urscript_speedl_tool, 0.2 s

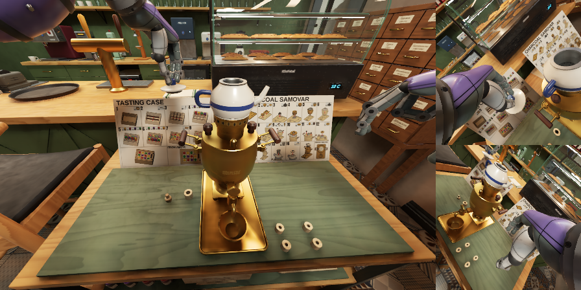R 291 135 192, 0 100 0, -47 0 88, 73, tips 15 3 124, 24 91 125, 6 91 125, -10 40 66. L -115 83 383, 0 100 0, -29 0 -96, 9, tips 15 -35 124, 23 -60 125, 7 -58 126, -10 -42 57. Base. Head -8 37. Camera 479, 0 60 80, 100 0 0

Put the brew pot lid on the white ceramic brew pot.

speedl(in_tool([0.000, 0.000, 0.000, 0.00, 0.00, 0.00]), a=5) # right
rq_move(60) # right
set_thumb([0.000, 0.000, 0.000]) # right
set_index([0.000, 0.000, 0.000]) # right
set_middle([0.000, 0.000, 0.000]) # right
set_ring([0.000, 0.000, 0.000]) # right
speedl(in_tool([0.157, -0.001, -0.182, -0.04, 0.01, -0.10]), a=5) # left
rq_move(255) # left
set_thumb([0.000, 0.000, 0.000]) # left
set_index([0.000, 0.000, 0.000]) # left
set_middle([0.000, 0.000, 0.000]) # left
set_ring([0.000, 0.000, 0.000]) # left
set_base([0.000, 0.000, 0.00])
set_head([0.00, 0.00])
